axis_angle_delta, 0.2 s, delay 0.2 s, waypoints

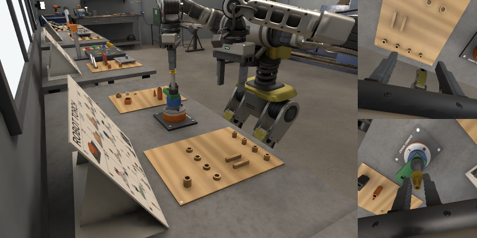R 421 -2 1011, 0 0 -100, 60 80 0, 22. L 371 287 1010, 0 0 -100, 17 -99 0, 70. Base. Camera 814 836 1236, -40 -81 -44, -89 45 -2

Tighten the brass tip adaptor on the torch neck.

right position: 0.0 0.0 -0.1; rotation: 0.00 0.00 1.00 55.3
left position: 0.0 0.0 0.0; rotation: 0.68 0.29 -0.68 0.2
base: 0.0 0.0 0.0
